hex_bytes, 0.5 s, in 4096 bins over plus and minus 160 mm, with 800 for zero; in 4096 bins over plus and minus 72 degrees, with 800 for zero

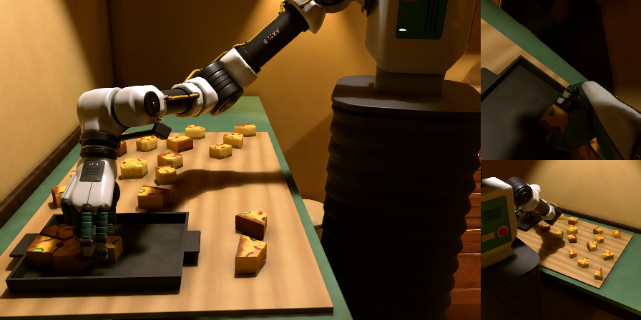R -222 389 635, -3 100 1, 1 1 -100, 59, tips 15 10 125, 24 83 125, 7 83 125, -10 40 62, -22 39 56. Base. Camera 439, 0 36 93, 100 -1 0

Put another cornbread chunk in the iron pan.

6C18476017FC82E76464F8008008008008008007F47FC8008007FB81E7FC802820800800800
